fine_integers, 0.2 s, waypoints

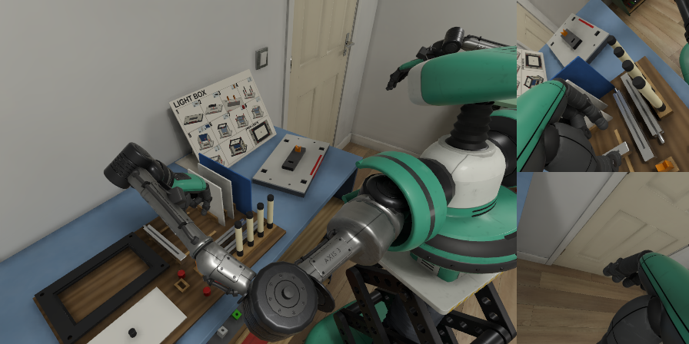R 445 -305 1132, 0 0 -100, 100 0 0, 96, tips 15 -12 123, 21 106 124, 4 106 125, -13 107 122, -28 104 102. L 282 535 1061, 0 0 -100, -36 93 0, 16, tips 15 -25 124, 15 -69 125, 7 -43 74, -10 -40 66, -22 -39 60. Base. Camera -211 638 1554, 70 -38 -60, -48 -88 -1
44527,-30520,113180,-22207,-22218,10,9600,1495,-1194,12309,2111,10564,12424,395,10618,12530,-1255,10668,12163,-2816,10435,10223,28238,53495,106119,-5755,30845,-5,1554,1490,-2532,12425,1501,-6853,12542,663,-4319,7392,-1025,-4043,6602,-2151,-3876,5965,0,0,0

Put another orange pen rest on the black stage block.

44560,-30528,113173,-22208,-22218,7,9600,1493,-1193,12310,2112,10562,12425,393,10616,12531,-1256,10666,12164,-2816,10434,10224,26731,54840,101943,-6996,30638,56,1601,1503,-2529,12427,1459,-6761,12536,659,-4328,7412,-1029,-4050,6460,-2089,-3951,5871,10,-6,-1
